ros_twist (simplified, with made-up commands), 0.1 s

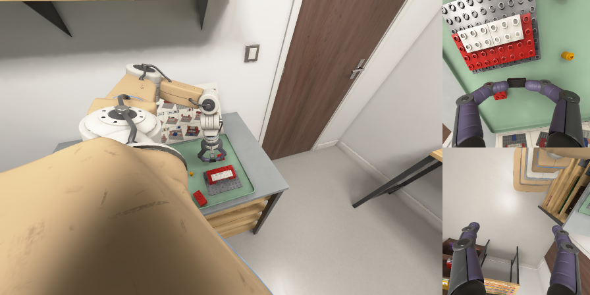R 282 -200 420, 0 0 -100, 0 100 0, 126, tips 0 -74 146, 0 74 147. L 264 470 59, 0 1 -100, -90 43 0, 25, tips 0 22 130, 0 -20 131. Base. Head 58 46. Camera 60 70 613, 37 59 -72, 84 -54 0

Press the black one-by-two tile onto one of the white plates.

right_twist: {linear: {x: 0.000, y: 0.000, z: 0.000}, angular: {x: 0.00, y: 0.00, z: 0.00}}
right_gripper: {position: 0.126}
right_thumb: {thumb_x: 0.000, thumb_y: 0.000, thumb_z: 0.000}
right_index: {index_x: 0.000, index_y: 0.000, index_z: 0.000}
left_twist: {linear: {x: -0.068, y: -0.164, z: 0.007}, angular: {x: 0.02, y: -0.02, z: 0.47}}
left_gripper: {position: 0.010}
left_thumb: {thumb_x: 0.000, thumb_y: 0.000, thumb_z: 0.000}
left_index: {index_x: 0.000, index_y: 0.000, index_z: 0.000}
cmd_vel: {linear: {x: 0.000, y: 0.000}, angular: {z: 0.00}}
head: {pan: 0.00, tilt: 0.00}
